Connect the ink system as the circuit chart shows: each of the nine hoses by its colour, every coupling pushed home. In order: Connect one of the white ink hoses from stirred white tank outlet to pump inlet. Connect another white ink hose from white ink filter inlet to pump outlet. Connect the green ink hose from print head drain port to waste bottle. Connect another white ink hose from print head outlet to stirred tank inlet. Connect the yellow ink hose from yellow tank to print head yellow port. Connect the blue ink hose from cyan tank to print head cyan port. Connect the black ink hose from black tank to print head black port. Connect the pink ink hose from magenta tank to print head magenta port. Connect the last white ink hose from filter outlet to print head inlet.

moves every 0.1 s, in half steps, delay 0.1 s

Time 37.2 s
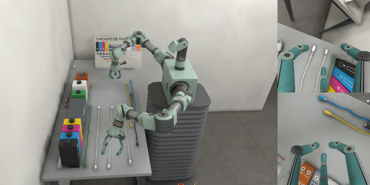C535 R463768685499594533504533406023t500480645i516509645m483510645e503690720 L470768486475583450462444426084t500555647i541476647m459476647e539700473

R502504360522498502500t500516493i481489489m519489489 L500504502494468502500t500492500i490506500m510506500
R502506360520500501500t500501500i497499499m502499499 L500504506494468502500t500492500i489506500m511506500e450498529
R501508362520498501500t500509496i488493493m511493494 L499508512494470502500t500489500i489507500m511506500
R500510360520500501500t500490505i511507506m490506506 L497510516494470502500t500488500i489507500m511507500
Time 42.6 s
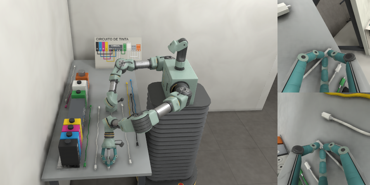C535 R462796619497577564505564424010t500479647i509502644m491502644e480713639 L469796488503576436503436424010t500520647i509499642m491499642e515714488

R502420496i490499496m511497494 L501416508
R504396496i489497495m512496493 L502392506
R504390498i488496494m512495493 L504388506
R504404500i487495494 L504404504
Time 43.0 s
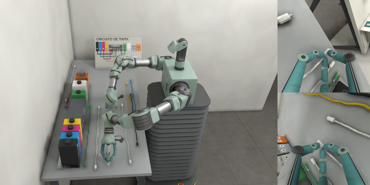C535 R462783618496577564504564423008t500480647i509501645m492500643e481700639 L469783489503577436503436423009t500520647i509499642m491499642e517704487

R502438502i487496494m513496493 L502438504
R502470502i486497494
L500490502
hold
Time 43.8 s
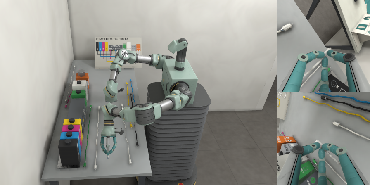C535 R462773618497577564504564424008t500480647i507499645m492498643e482694639 L469773489503577436503436423009t500520647i509499642m491499642e518699487

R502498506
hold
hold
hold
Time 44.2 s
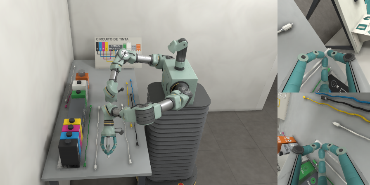C535 R462773618497577564505564424008t500480647i507499645m492498643e482694640 L469773489503577436503436423009t500520647i509499642m491499642e518699487

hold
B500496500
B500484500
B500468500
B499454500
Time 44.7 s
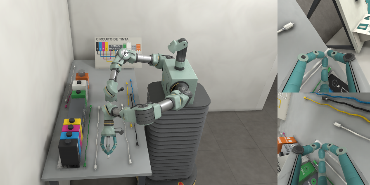C535 R462773625496576565505565424008t500480647i507499645m492498643e482694646 L468774496503577437503437423009t500520647i509499642m491499642e517699494

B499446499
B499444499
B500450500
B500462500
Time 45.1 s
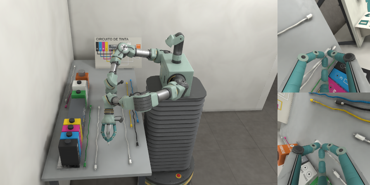C535 R460774648497577564504564423008t500480647i507499645m492498643e480694668 L466772519503576435503435424009t500520647i509499642m491499642e515699516

B500478500
hold
hold
hold
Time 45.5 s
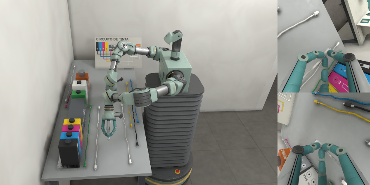C535 R460773652497577564504564424008t500480647i507499645m492498643e480694673 L466774523503577436503436423009t500520647i509499642m491499642e515700521

hold
hold
hold
hold
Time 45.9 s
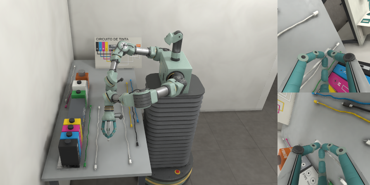C535 R459773652497577564504564423008t500480647i507499645m492498643e479694674 L466773524503577436503436423009t500520647i509499642m491499642e515699521

hold
hold
R495500520500490500500 L495498522500510500500
R485502539500478500500 L487498547500520500500
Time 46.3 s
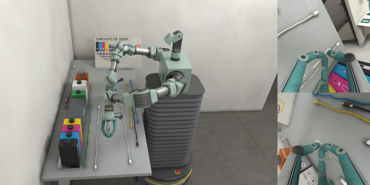C535 R459773652496576564505564424008t500480647i507499645m492498643e479694674 L466774523503577436502436423009t500520647i509499642m491499642e515700521

R478504563500466500500 L477500577500532500500
R473506572500460500500 L470502590500538502500
R471506576500456500500 L467506598500542502500
R469506574500454500500 L467506600500544500500
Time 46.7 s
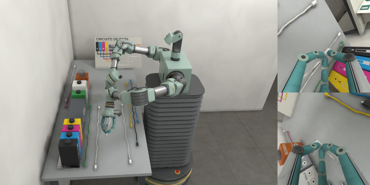C535 R453775665480577561524564427008t500480647i507499645m492498643e477695687 L460775539487577437485436425009t500520647i509499642m491499642e510700526

R469504570500452500500 L469504604500546500500
R470502566500452500500e495538606 L469502608500546500500
R470502562500454502500 L466500614500544500500
R470502558500454502500 L466500618500544500500
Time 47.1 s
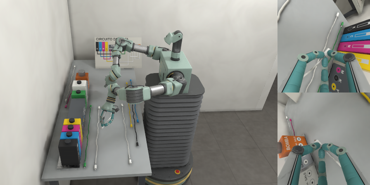C535 R447776675464577553543564437008t500480647i507498645m492498643e476699705 L453776558471577443465436432009t500520647i509499642m491499642e503702534

R468500556500454502500 L466498622500544500500
R468500552500454500500 L468500624500544500500
R469498546500454500500 L467498626502544502500
R469498542500454500500 L467498628502544502500e464528564
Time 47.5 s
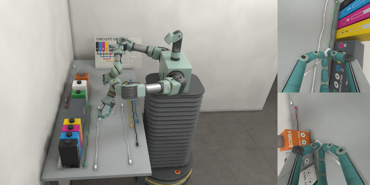C535 R442776683452577543557564449008t500480647i507498645m492498643e479707723 L447776576459577451450436442009t500520647i509499642m491499642e495703545

R469496538500454500500 L467496628502542500500e466534564
R472496532500456500500 L469496628500542500500e467530568
R472496528500458502500 L469496628500540500500e469530572
R472500524500458502500 L469500628500540502500
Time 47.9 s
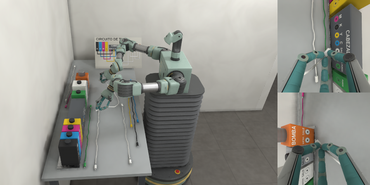C535 R435776689442577527570564468008t500480647i507498645m492498643e484714738 L440776602447577464436436457009t500520647i509499642m491499642e490708557

R473504520500458502500 L469506628500538500500
R473510516500460500500 L469512628502538502500
R475516512500460500500 L473518629502538500500
R475520510500462500500 L473522627502536502500
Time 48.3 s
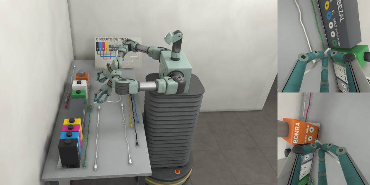C535 R431778691438577515575564483008t500480647i507498645m492498643e490719748 L435778622441577475429436471009t500520647i509499642m491499642e486714570

R476520506500462502500 L474524625502536500500
R476520504500464502500 L474524623502534502500
R478522503500464502500 L474522621502534502500
R476520500500468500500 L473520610500530502500
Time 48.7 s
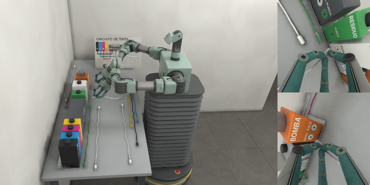C535 R426782692436577501577564499008t500480647i507498645m492498643e495723753 L430782644437577487425436485009t500520647i509499642m491499642e484721584

R470514498500478500500 L467516578500522500500
R464506496500488500500 L461508539
R472500494 L471502510
L486498499502502502500
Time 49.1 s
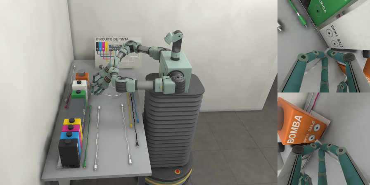C535 R420785692436577494577564507008t500480647i507498645m492498643e495725753 L423785654437577493423436493009t500520647i509499642m491499642e484725593

hold
R502496498
hold
hold
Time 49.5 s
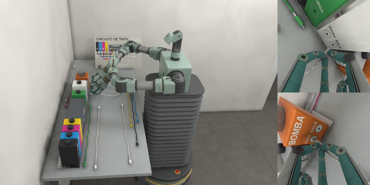C535 R420785692436577494576564507008t500480647i507498645m492498643e495725753 L423785654436577494424436493009t500520647i509499642m491499642e484725593

hold
R502498496 L500498494
R502496494
hold
R502496496
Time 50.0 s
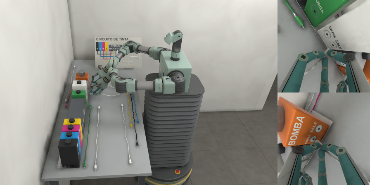C535 R420785691436577494576564507008t500480647i507498645m492498643e494725753 L423785654436577494424436493009t500520647i509499642m491499642e484725592

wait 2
R500496496 L498496496
R498494496 L494494496
R494494496 L490494495
R490494495 L488496495
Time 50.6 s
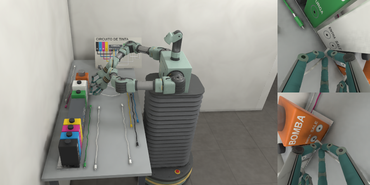C535 R419785691436577494576564507008t500480647i507498645m492498643e494725752 L422785654436577494424436493009t500520647i509499642m491499642e484725592

R488496495 L486496495
R488496497 L486498495
R490496499
Ri487497493m514496492
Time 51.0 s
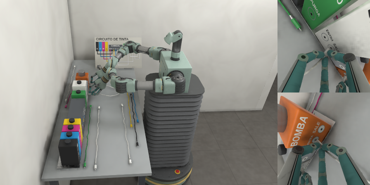C535 R417785690436577494577564507007t500480647i507499645m492499644e493725751 L420785653436577494424436493009t500520647i509498642m491498642e485725593

Ri486495493m514495492 L498498498
Rm514494491
hold
R498496498
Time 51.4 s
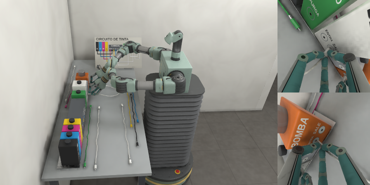C535 R417785691436577494577564507007t500480647i506498645m492499644e493725751 L420785653436577494424436493009t500520647i509498642m491498642e485726593

R496496498500500504500 L496498496500500504500
R490496497497500512500 L490496493499500510500
R484496499497500518500 L484496493499500516500
R480496499499500518500 L479494491499500516500
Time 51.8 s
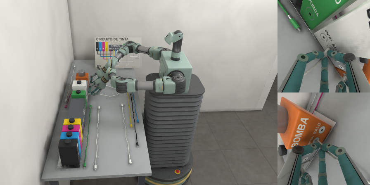C535 R417785691434575494575566507007t500480647i506498645m492499644e494726752 L419785653434575494426434493010t500520647i509497642m491497642e485726593

R478496499499500514500 L479496491499500514500
L481496491i488506493m511504494
R486496497500500506500 Li488508492
hold
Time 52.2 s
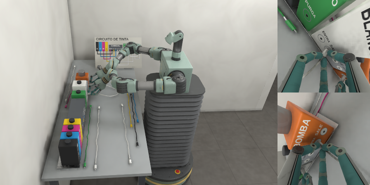C535 R416784691429571493570571506007t500480647i506500646m492501645e494728752 L418784653429570494430429494012t500520647i509493643m491495643e485727593

Ri487494492m515492490 Li489509492
hold
hold
R484498499
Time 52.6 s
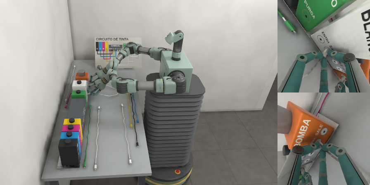C535 R415784691429570493570571506007t500480647i506500646m492501645e494728752 L417784653429570494430429494011t500520647i509494642m491496643e485727593

R480498497
R478498497
R478500497
R478500497
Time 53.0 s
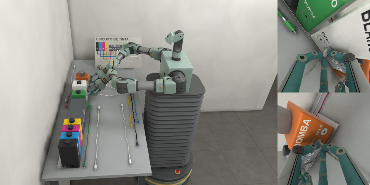C535 R415784691429571493570571506007t500480647i506501646m492502645e494728751 L417784653429570494430429494011t500520647i509495642m491496643e485727593

hold
hold
hold
R478502497
R476502496
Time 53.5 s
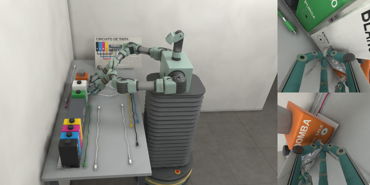C535 R415784691429571493570571506007t500480647i506501645m492502645e494728751 L417784653429570494430429494011t500520647i509495642m491496643e485727593

hold
R476502496
hold
hold
